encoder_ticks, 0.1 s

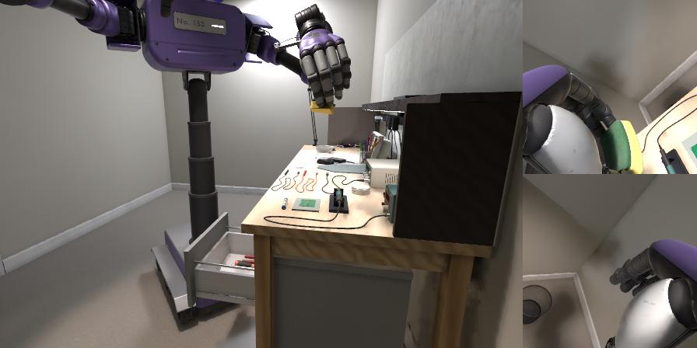R joints 87 44 -64 102 -119 92 -129, 831 -312 938, 0 0 -100, 100 0 0, 168, tips 26 -18 216, 37 182 218, 7 183 219, -22 184 213, -49 181 180. L joints 55 24 -50 98 36 -76 7, 873 123 702, 23 15 -96, -75 66 -8, 75, tips 27 -30 218, 37 -131 220, 7 -130 219, -21 -125 213, -48 -128 191. Torso joints 629. Camera 1567 -518 674, -84 50 -23, 51 86 -1
3039,2546,1321,3208,699,3090,580,168,26,-18,216,37,182,218,7,183,219,-22,184,213,-49,181,180,2679,2320,1483,3161,2461,1184,2126,75,27,-30,218,37,-131,220,7,-130,219,-21,-125,213,-48,-128,191,629

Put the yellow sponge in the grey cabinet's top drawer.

3038,2547,1321,3210,698,3088,581,168,26,-18,216,37,182,218,7,183,219,-22,184,213,-49,181,180,2643,2296,1468,3194,2404,1157,2208,60,27,-33,218,37,-129,219,7,-129,219,-22,-126,213,-48,-129,191,631
